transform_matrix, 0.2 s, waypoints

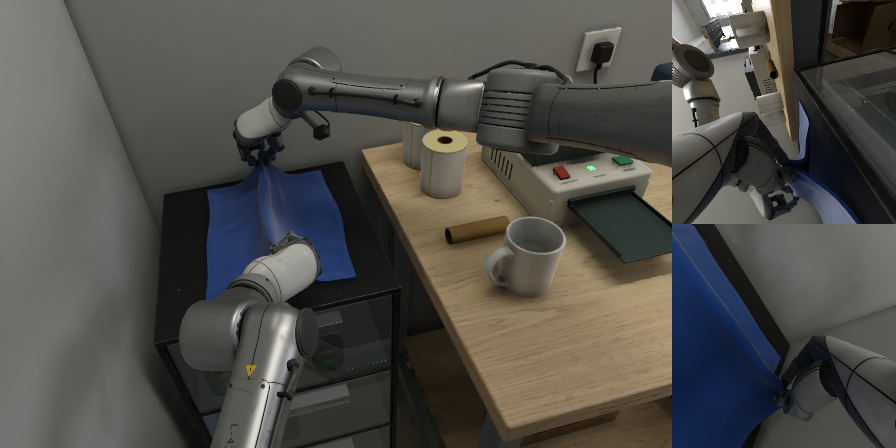R 812 -492 48, 31 -29 -91, 71 70 2, 0, tips 17 42 133, 18 59 134, 7 49 68, -11 47 60. L 617 -295 46, 74 -54 -40, 56 83 -9, 0, tips 17 -39 135, 18 -56 136, 7 -47 71, -11 -45 62. Camera 233 97 562, 44 -62 -65, -85 -53 -7
right matrix: -0.632 0.709 0.312 0.812 0.649 0.705 -0.287 -0.492 -0.423 0.021 -0.906 0.048; gripper: 0.000; thumb: 0.017 0.042 0.133; index: 0.018 0.059 0.134; middle: 0.007 0.049 0.068; ring: -0.011 0.047 0.060
left matrix: -0.380 0.558 0.738 0.617 0.161 0.825 -0.541 -0.295 -0.911 -0.087 -0.403 0.046; gripper: 0.000; thumb: 0.017 -0.039 0.135; index: 0.018 -0.056 0.136; middle: 0.007 -0.047 0.071; ring: -0.011 -0.045 0.062

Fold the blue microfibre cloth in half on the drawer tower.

right matrix: -0.633 0.710 0.310 0.813 0.650 0.704 -0.285 -0.492 -0.421 0.021 -0.907 0.062; gripper: 0.001; thumb: 0.021 0.077 0.114; index: 0.025 0.026 0.114
left matrix: -0.326 0.550 0.769 0.619 0.093 0.828 -0.553 -0.295 -0.941 -0.108 -0.321 0.060; thumb: 0.022 -0.083 0.111; index: 0.027 -0.014 0.109; middle: 0.007 -0.047 0.069; ring: -0.011 -0.046 0.060
